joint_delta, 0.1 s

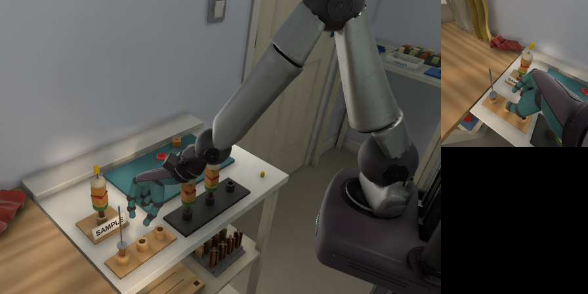R joints -20 33 3 118 2 -14 36, 521 227 106, 5 43 -90, 99 -12 -1, 13, tips 15 27 125, 15 67 126, 6 43 74, -10 40 66, -21 39 59. Torso joints 680. Camera 158 738 710, 29 -78 -55, -91 -40 9

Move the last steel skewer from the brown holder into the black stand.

R488571509470507448504499t500500500i500500500m500500499r500500500l500500500
